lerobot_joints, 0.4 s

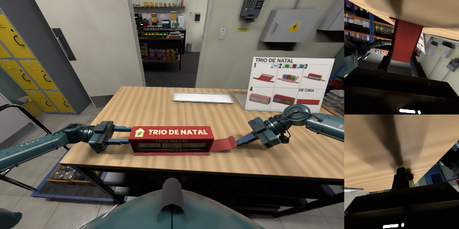R joints 72 78 -87 101 -55 64 -82, 404 -292 28, -1 66 -75, -100 -1 0, 0. L joints 44 68 -68 98 -13 60 -110, 403 176 80, 0 -100 -6, 100 0 0, 48. Torso joints 411. Base. Head 0 41. Camera 113 0 447, 75 0 -66, 0 -100 0
{"right_j1.pos": 71.8, "right_j2.pos": 77.5, "right_j3.pos": -87.3, "right_j4.pos": 100.6, "right_j5.pos": -54.7, "right_j6.pos": 64.5, "right_j7.pos": -81.5, "right_grip.pos": 0, "left_j1.pos": 43.9, "left_j2.pos": 67.8, "left_j3.pos": -68.1, "left_j4.pos": 98.0, "left_j5.pos": -12.6, "left_j6.pos": 60.2, "left_j7.pos": -109.7, "left_grip.pos": 44, "t1.pos": 410.9, "forward.pos": 0.0, "left.pos": 0.0, "turn_left.pos": 0.0, "pan.pos": 0.0, "tilt.pos": 41.3}

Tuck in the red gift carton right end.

{"right_j1.pos": 70.7, "right_j2.pos": 75.9, "right_j3.pos": -87.6, "right_j4.pos": 102.3, "right_j5.pos": -55.6, "right_j6.pos": 61.2, "right_j7.pos": -79.8, "right_grip.pos": 0, "left_j1.pos": 43.9, "left_j2.pos": 67.8, "left_j3.pos": -68.1, "left_j4.pos": 98.0, "left_j5.pos": -12.6, "left_j6.pos": 60.2, "left_j7.pos": -109.7, "left_grip.pos": 44, "t1.pos": 410.9, "forward.pos": 0.0, "left.pos": -0.1, "turn_left.pos": 0.0, "pan.pos": -0.1, "tilt.pos": 41.3}
